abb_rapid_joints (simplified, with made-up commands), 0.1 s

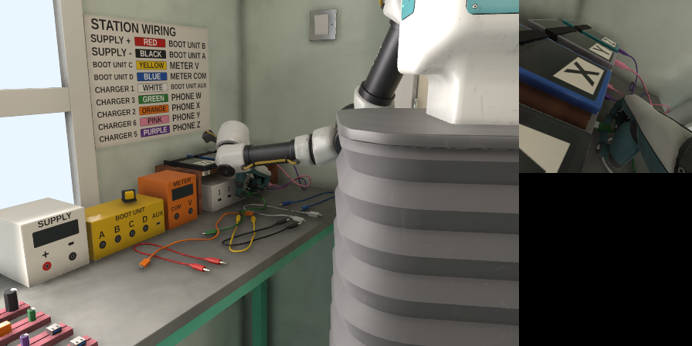R joints 12 26 67 -16 -87 118, 373 -566 21, 14 -15 -98, -50 -86 6, 5, tips 18 32 106, 18 59 108, 7 44 64, -10 43 57, -22 41 52. Torso joints 434. Base. Camera 169 580 361, 14 -96 -23, -99 -15 0
MoveAbsJ [11.5,25.9,66.9,-16.1,-87.2,118.3], v10, fine, tool0;
g_MoveTo 4.7;
Set_thumb [18.5,32.1,106.2];
Set_index [18.1,59.4,108.1];
Set_middle [6.5,44.3,63.8];
Set_ring [-10.1,42.5,56.9];
Set_little [-22.0,41.4,51.9];
Set_torso [433.6];
Set_base [0.0,0.0,0.0];

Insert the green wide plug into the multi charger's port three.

MoveAbsJ [13.2,24.6,63.7,-20.0,-86.3,119.3], v200, fine, tool0;
g_MoveTo 1.1;
Set_thumb [18.1,34.1,104.4];
Set_index [19.2,55.2,106.0];
Set_middle [6.5,44.3,63.9];
Set_ring [-10.2,42.6,56.9];
Set_little [-21.6,41.4,52.0];
Set_base [-0.1,-0.1,0.0];
